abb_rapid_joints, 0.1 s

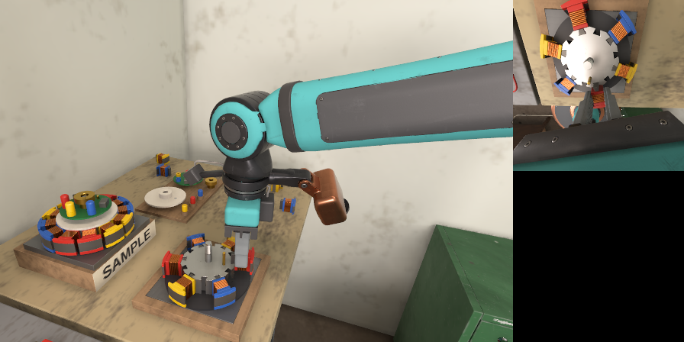R joints -6 -20 127 0 73 154, 440 36 71, 0 0 -100, 52 -85 0, 20. Base. Camera 215 364 408, 49 -77 -42, -83 -56 6
MoveAbsJ [-5.5,-19.6,126.9,-0.1,72.8,154.2], vmax, fine, tool0;
g_MoveTo 20.5;
Set_base [0.0,0.0,0.0];

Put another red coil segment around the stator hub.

MoveAbsJ [-5.5,-19.4,127.9,-0.1,71.5,154.3], vmax, fine, tool0;
g_MoveTo 0.5;
Set_base [0.1,-0.1,0.0];
